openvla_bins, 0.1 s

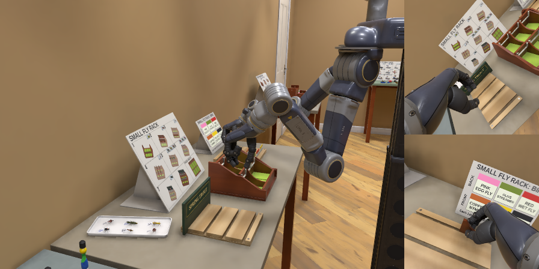R 134 46 1824, -18 98 -4, -92 -15 35, 3, tips 15 35 125, 24 54 126, 6 54 126, -10 41 66, -21 39 60. L 116 86 1040, 0 96 26, 81 15 -57, 24, tips 15 -27 124, 23 -66 126, 7 -66 125, -10 -40 66, -22 -39 59. Base. Camera 576, 0 -96 -26

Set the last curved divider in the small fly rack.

129 128 128 128 128 128 0 129 134 126 127 126 127 128 126 127 128 128 126 129 128 126 128 128 128 128 128 128 64 128 128 128 128 128 128 128 128 128 128 128 128 128 128 128 128 128 128
